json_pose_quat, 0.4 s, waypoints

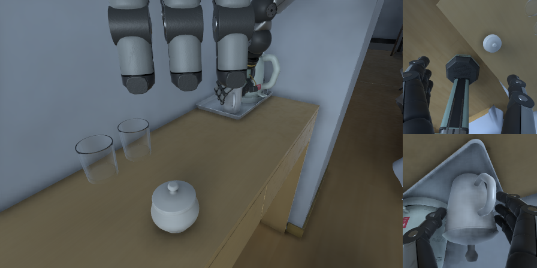R 340 -669 872, 14 -47 -87, 96 28 0, 84, tips 0 -51 146, 23 50 147, 0 51 147, -23 50 147. L 562 -78 1141, 0 0 -100, 0 -100 0, 126, tips 0 76 145, 23 -74 147, 0 -74 147, -23 -74 147. Camera 571 106 1162, -12 -86 -50, -99 15 -1
{"right": {"position": [0.340, -0.669, 0.872], "rotation": [0.206, 0.579, 0.774, -0.152], "gripper": 0.084, "thumb": [0.000, -0.051, 0.146], "index": [0.023, 0.050, 0.147], "middle": [0.000, 0.051, 0.147], "ring": [-0.023, 0.050, 0.147]}, "left": {"position": [0.562, -0.078, 1.141], "rotation": [0.001, -1.000, 0.000, 0.001], "gripper": 0.126, "thumb": [0.000, 0.076, 0.145], "index": [0.023, -0.074, 0.147], "middle": [0.000, -0.074, 0.147], "ring": [-0.023, -0.074, 0.147]}}

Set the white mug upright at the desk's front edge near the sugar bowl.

{"right": {"position": [0.339, -0.670, 0.871], "rotation": [0.207, 0.579, 0.774, -0.152], "gripper": 0.078, "thumb": [0.000, -0.048, 0.145], "index": [0.023, 0.045, 0.146], "middle": [0.000, 0.047, 0.146], "ring": [-0.023, 0.046, 0.146]}}
